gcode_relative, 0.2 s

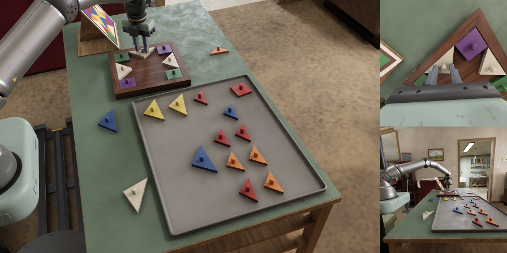R 534 498 47, 0 0 -100, 76 -65 0, 28. Base. Camera 395 -687 800, 18 68 -71, 95 -29 -5

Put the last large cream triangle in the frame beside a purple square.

G91 G1 X0.6 Y-0.8 Z11.8
